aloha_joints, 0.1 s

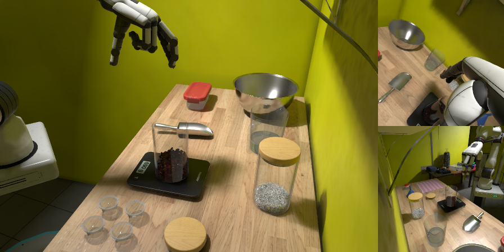R joints 28 -21 111 -18 61 -14, 470 -199 328, 0 0 -100, 87 -50 0, 136, tips 21 -16 175, 34 149 177, 9 149 178, -14 57 94, -30 55 85. Torso joints 530. Camera 166 -1002 608, 42 75 -51, 87 -49 -1
[0.488, -0.363, 1.945, -0.318, 1.072, -0.242, 1.00, 0.021, -0.016, 0.175, 0.034, 0.149, 0.177, 0.009, 0.149, 0.178, -0.014, 0.057, 0.094, -0.030, 0.055, 0.085, 0.530]

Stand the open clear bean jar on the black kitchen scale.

done
